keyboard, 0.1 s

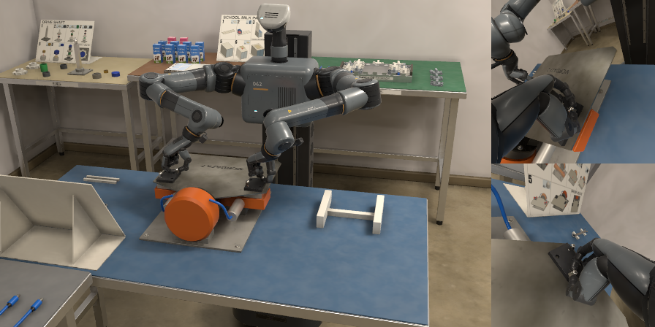R -270 871 1850, -1 100 2, -99 -1 -10, 2, tips 17 31 107, 25 55 109, 6 44 63, -14 43 57. L 31 872 1764, -1 100 -1, 66 0 -75, 2, tips 17 -32 107, 25 -56 109, 6 -45 63, -14 -43 57. Base. Camera 990, -1 41 91, 100 3 0

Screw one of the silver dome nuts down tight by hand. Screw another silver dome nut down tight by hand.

R> r1 thumb -1 -2 1 index 0 2 1 L> r1 thumb 0 1 0 index 0 -1 0
